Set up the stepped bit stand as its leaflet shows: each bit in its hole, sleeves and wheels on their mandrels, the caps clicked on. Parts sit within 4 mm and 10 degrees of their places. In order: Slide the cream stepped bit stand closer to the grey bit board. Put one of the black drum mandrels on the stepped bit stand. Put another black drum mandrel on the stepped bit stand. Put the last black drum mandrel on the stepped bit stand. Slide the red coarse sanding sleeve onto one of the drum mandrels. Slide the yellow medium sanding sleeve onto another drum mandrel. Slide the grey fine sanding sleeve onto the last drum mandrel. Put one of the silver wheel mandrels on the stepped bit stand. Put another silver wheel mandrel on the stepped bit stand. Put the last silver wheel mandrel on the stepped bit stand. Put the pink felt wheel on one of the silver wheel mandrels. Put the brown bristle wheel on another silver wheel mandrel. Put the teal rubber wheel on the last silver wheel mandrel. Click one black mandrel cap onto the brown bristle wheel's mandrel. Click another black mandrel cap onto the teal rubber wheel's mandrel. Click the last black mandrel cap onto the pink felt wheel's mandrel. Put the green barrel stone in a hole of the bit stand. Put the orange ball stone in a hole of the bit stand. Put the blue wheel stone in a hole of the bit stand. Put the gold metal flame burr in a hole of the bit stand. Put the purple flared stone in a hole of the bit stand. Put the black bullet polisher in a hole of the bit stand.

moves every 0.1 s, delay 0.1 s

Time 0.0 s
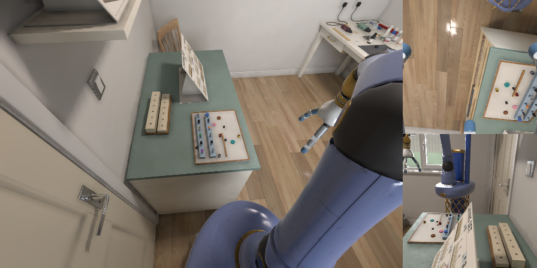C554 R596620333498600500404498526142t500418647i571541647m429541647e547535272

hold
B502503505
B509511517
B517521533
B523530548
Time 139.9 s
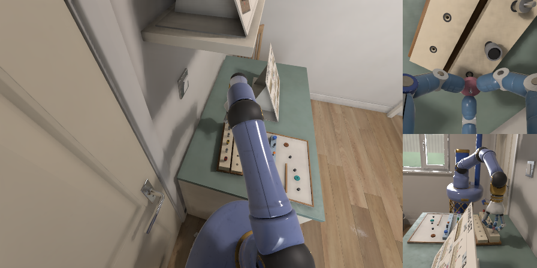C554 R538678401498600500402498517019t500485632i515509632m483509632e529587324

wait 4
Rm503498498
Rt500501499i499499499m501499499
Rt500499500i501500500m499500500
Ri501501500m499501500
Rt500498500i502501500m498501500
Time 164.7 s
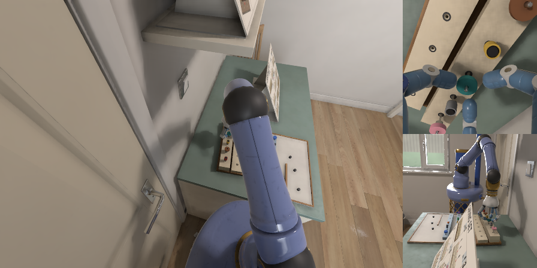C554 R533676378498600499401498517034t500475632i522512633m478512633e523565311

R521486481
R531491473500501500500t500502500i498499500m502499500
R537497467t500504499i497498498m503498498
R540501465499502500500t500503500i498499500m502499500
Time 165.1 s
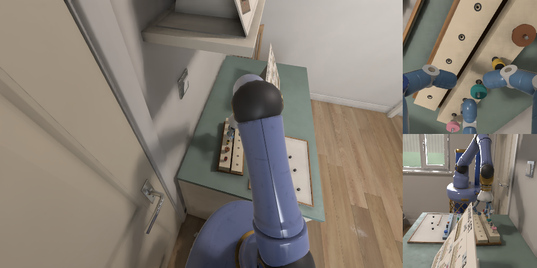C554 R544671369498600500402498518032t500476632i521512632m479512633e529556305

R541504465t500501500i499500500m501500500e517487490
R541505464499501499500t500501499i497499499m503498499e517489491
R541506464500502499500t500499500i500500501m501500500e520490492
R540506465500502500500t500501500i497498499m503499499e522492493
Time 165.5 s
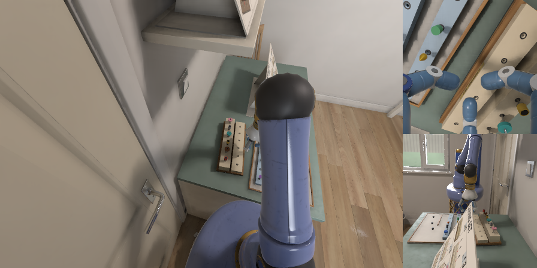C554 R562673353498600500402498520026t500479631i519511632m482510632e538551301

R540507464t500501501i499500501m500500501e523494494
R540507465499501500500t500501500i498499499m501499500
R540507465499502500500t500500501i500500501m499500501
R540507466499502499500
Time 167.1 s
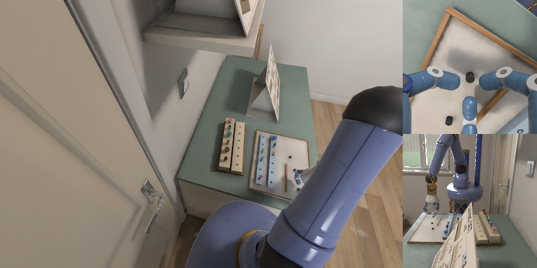C554 R609690312498600499403498526025t500479633i518510633m482510632e575554296

R500503500
R500508500
R501511500
R501510500
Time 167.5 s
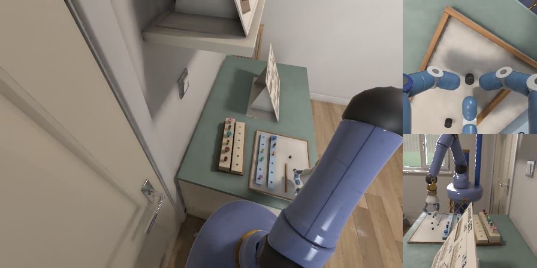C554 R609693312498600499403498526025t500479633i518510633m482510632e577556297

R500507500
R500504500
R500502500
hold
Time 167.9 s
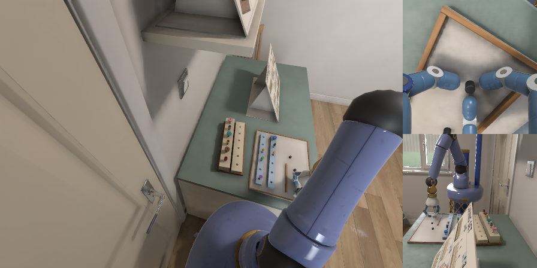C554 R609695312498600499404498526025t500479633i518510633m482510632e578558298

R500500500
Rt500503500i497498500m502499500
Rt500505500i496497500m504498500
Rt500505500i495497500m504498500
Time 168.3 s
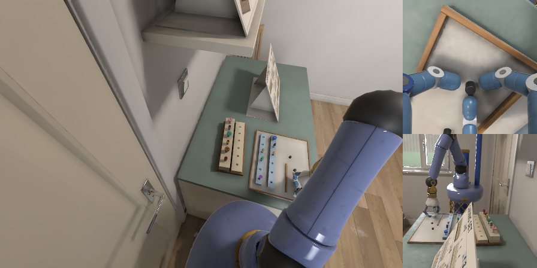C554 R609696312498600499404498526021t500482633i515509633m484509633e578558298

Rt500504500i495497500m504498500
Rt500504500i495498500m504498500
Rt500504500i495497500m504497500
Rt500505500i495497500m504497500
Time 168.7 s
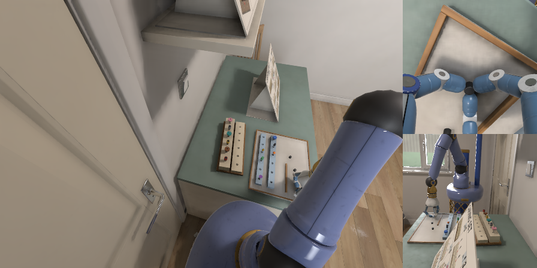C554 R609696312498600499404498526010t500487633i510506633m488507633e578558298

Rt500500499i499499499m501500499
Rt500502498i497498497m503498497
Rt500503497i495497495m505497496
hold
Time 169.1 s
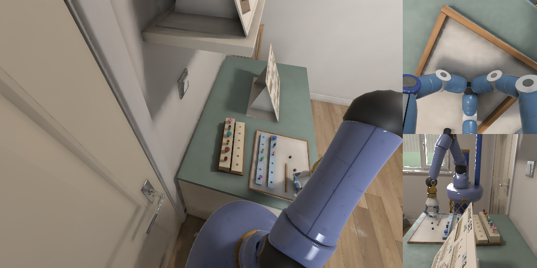C554 R609696312498600499404498526008t500488632i509505632m489506632e578558298

R500497500i496498497
R500494500
R500491500
R500489500
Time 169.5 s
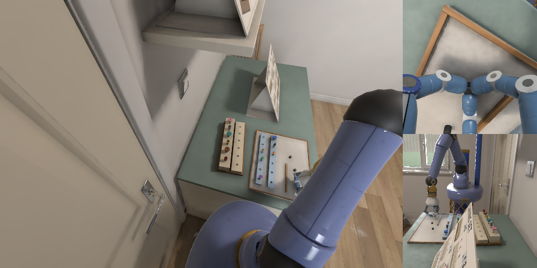C554 R609693312498600500403498526007t500488632i509505632m489506632e577556297

R500487500
R499487500
R499492500
R500497500
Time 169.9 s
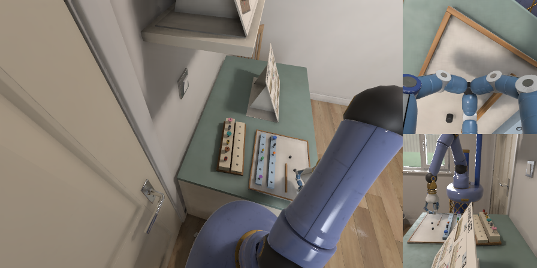C554 R609688312498600500403498526007t500488632i509505632m489506632e574553295

hold
hold
R495494502
R489488506
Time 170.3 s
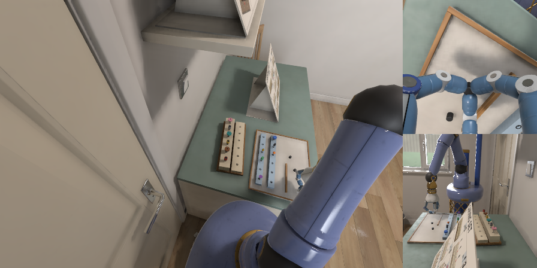C554 R608687312498600499404498526007t500488632i509505632m489506632e572552295

R477484512e473489500
R466483518500499500500e465488501
R458484522500498500500
R455485524500498500500
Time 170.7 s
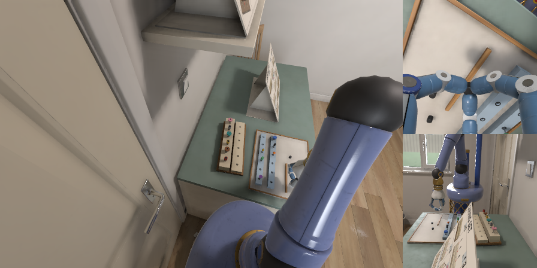C554 R594680319498600500403498525007t500488632i509505632m489506632e559547294

R454487524
R453487526500498500500
R453488526
R454489524500498501500i497498498
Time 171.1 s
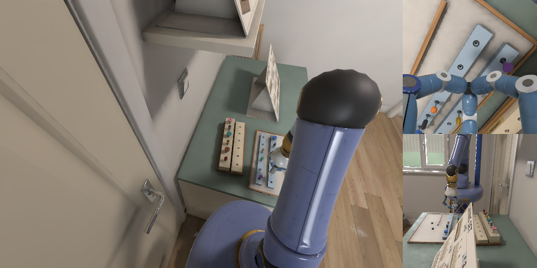C554 R573674331499600500403499522007t500488632i509505632m489506632e545544292

R454489525e472500498
R453488526500498501500
R453489525
R454491524500499500500
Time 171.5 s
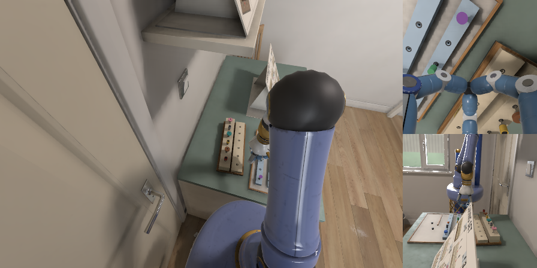C554 R553669342498600499402498520007t500488632i509505632m489506632e533544291

R453493524500498500500
R454496524500498501500e478508504
R462502520e480510507
R471507515500499501500
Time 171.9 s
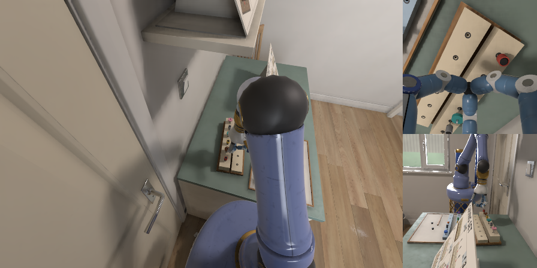C554 R533668352498600499402499518007t500488632i509505632m489506632e523548293

R484510509
R494511504
R499508501
R501505500501500500500
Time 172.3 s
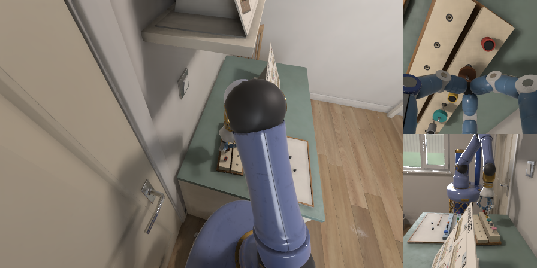C554 R528672354498600499402498517007t500488632i509505632m489506632e520551296

R501503500
hold
Ri497499499m503496497
hold
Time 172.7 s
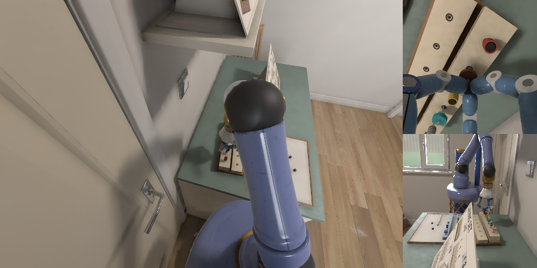C554 R529673354498600499402498517007t500488632i509505632m489506632e521552297

hold
R501502500
R502504500
R501504500
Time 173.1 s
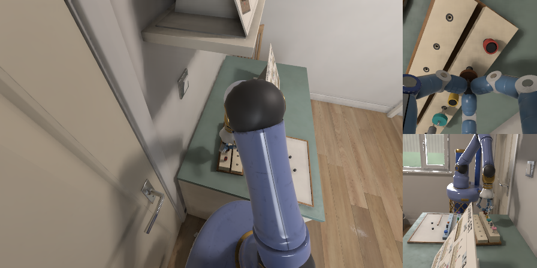C554 R529674354498600499402498517007t500488632i508505633m489506632e521552297

R500502500
R500501500
R501501500
R501502500
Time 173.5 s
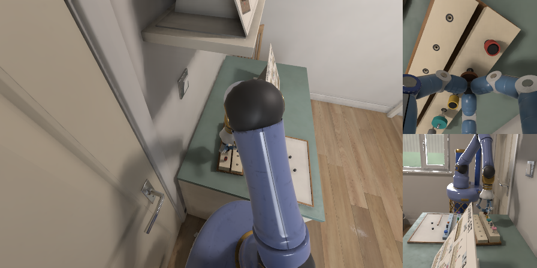C554 R529675354498600499401498517007t500488632i508505633m489505632e521552298

Ri498498498m504498497
R500501500
R500502500
R500503500
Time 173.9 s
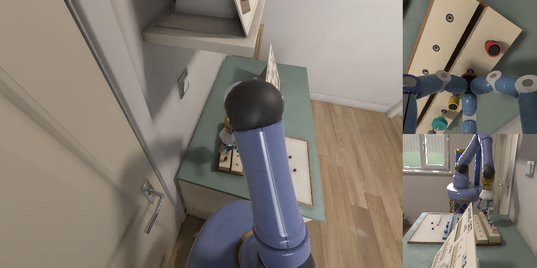C554 R529676354498600499401498517007t500488632i509505632m489506632e521553298

R500502500
R500502500
R500503500
R500500500
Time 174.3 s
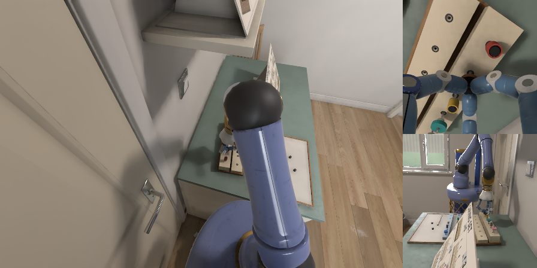C554 R529677354498600499402498517007t500488632i509505632m489506631e521553299

hold
hold
hold
hold
hold
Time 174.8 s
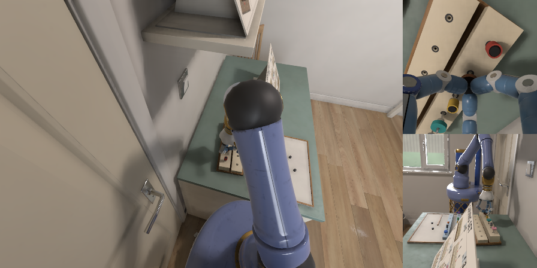C554 R529676354498600499402498517007t500488632i509505632m489506631e521553299

R500497500
R500495500
R500496500
hold
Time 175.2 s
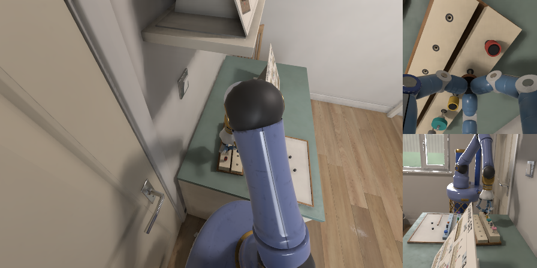C554 R529675354498600499402498517007t500488632i509505632m489506632e521552298

hold
R500503500
R500505500t500502499m503498499
Rt500501500i499500500m501499500
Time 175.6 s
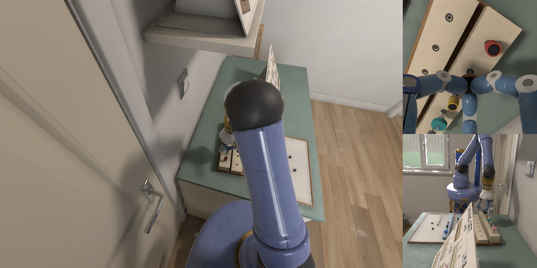C554 R529676354498600499402498517007t500488632i509505632m489506632e521553299

Rt500499500i501500500m499500500
Rt500498500i501501500m499500499
R500501500i502501499m498501499
Rt500497500i502501500
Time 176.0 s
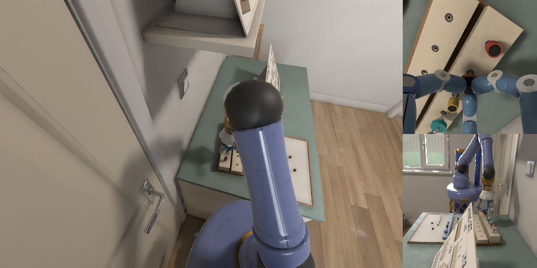C554 R529676354498600499402498517010t500486632i510506632m488507632e521553299

Rt500495500i506504500m495503500
Ri506504500
Ri505503500m497502501
hold
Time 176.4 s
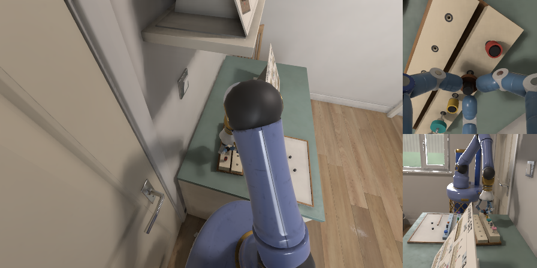C554 R529677354498600499402498517021t500481632i516509632m483509632e521553299

R500498500
R501490500
R504483499
R515483496
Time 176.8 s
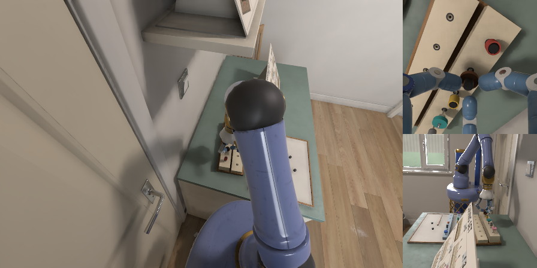C554 R530673354498600499402498517023t500481632i517510632m483510632e522551297

R528487493500501500500t500498500i501500500m499500500
R541494490
R549500489500502500500
R552505488e521499505
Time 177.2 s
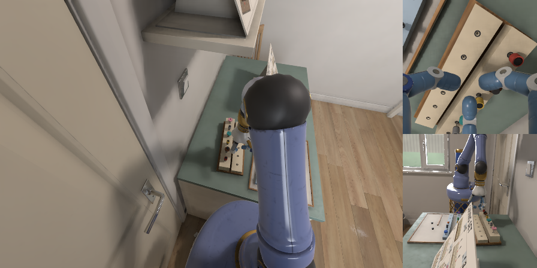C554 R546669350498600500402498519025t500479632i518510632m482510632e530547295

R552508488499502500500
R552509488
R552509488500502499500
R551509488
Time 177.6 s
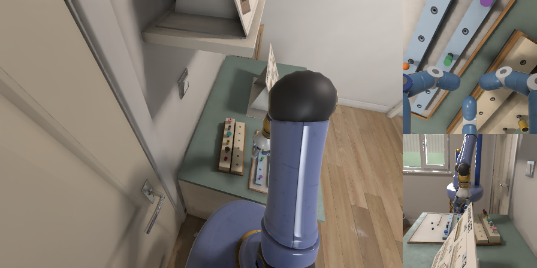C554 R570674345498600499402498522025t500479632i518510632m482510632e542549299

R551509488500502500500
R551510487500502500500e527509508
R551511487
R551513487500502499500
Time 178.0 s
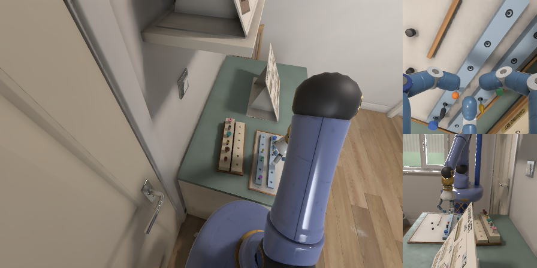C554 R592678339497600499403497524025t500479632i518510632m482510632e555553302

R549516488
R540519491
R530520494501501499500
R517517496
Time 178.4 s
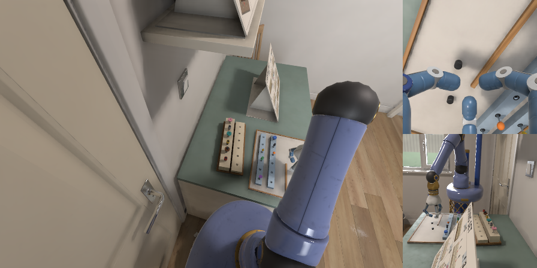C554 R610686335497600499403498526025t500479632i518510632m482510632e569560305

R507512498
R502506500
R500502500
hold
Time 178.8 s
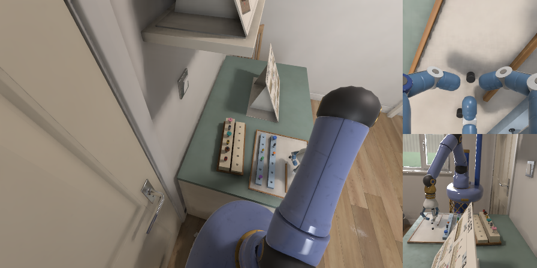C554 R612690335498600500403498526025t500479632i518510632m482510632e571562306

hold
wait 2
R500505501e499505505
R500511501
R500511501
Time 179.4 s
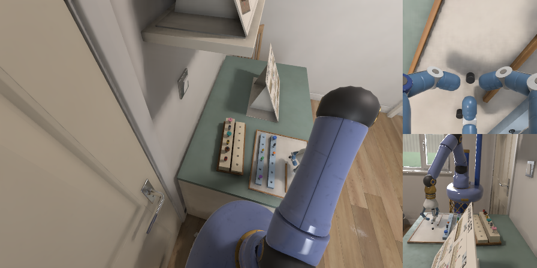C554 R612692335498600500403498526025t500479632i518510632m482510632e571564308

R500508500
R499506499
R499504500
hold
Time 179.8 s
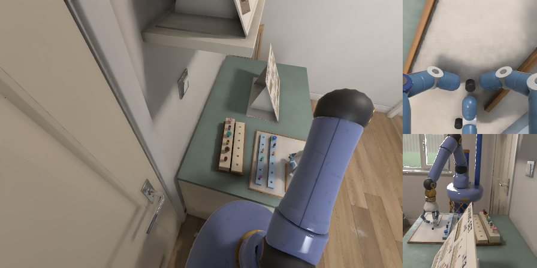C554 R612695335498600500404498526025t500479632i518510632m482510632e572566308

hold
Rt500503500i498499500m503499500
Rt500505500i496498500m504498500
Ri496498500m504498500
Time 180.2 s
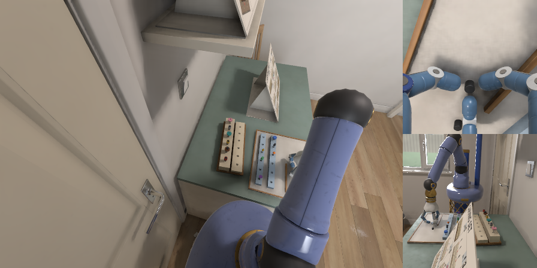C554 R612695335498600500404498526021t500482632i516509632m484509633e572566309

Rt500504501i496498500m504498500
Rt500503501i496498500m504498500
Rt500504500i496498500m504498500
Rt500504500i496498500m504498500
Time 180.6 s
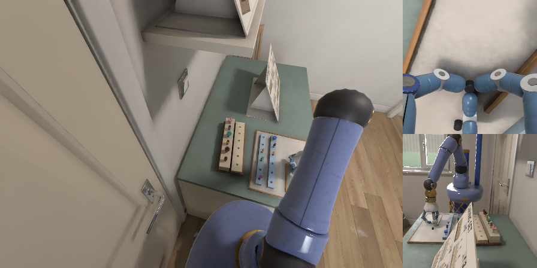C554 R612695335498600500403498526011t500486633i512507633m489507633e572566308

Rt500505500i496498500m504498500
Rt500500499i499499499m501499499
R500498500t500502497i496498496m504498496
R500495500i495497496m505497496
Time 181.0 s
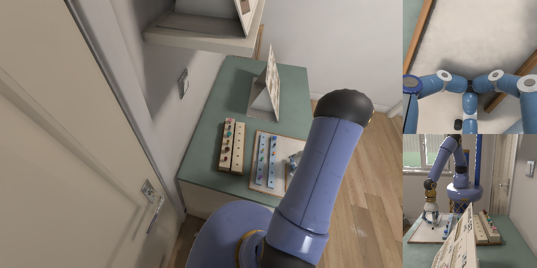C554 R612695335498600500404498526008t500488633i510506632m490506633e572566308

R500491499i496498497m504498497
R500488499
R500486500
R501487501
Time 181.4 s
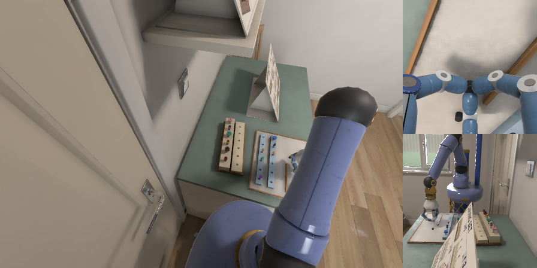C554 R612690335498600500403498526007t500488632i510506632m490506632e570562306

R501492500m503498498
hold
hold
hold
R495494503
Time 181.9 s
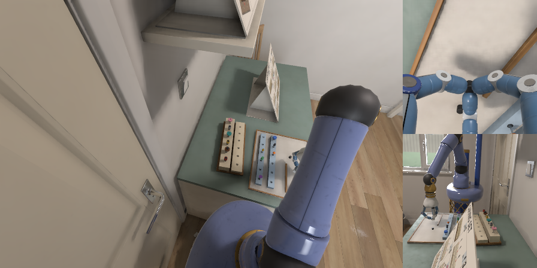C554 R612688335498600500403498526007t500488632i510506632m490506632e570561306

R488487506
R477484512
R467483518499499500500
R460484521499498500500e468492501
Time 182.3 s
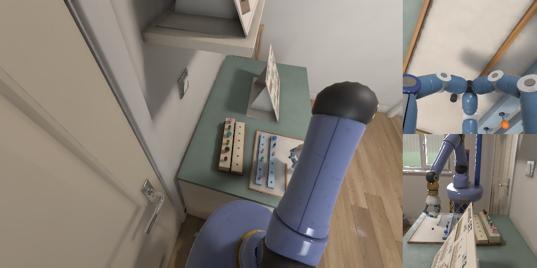C554 R605683339498600500403498526007t500488632i510506632m490506632e562557305

R455485524500498501500e467493500
R453486525
R453486526500498500500
R454488526
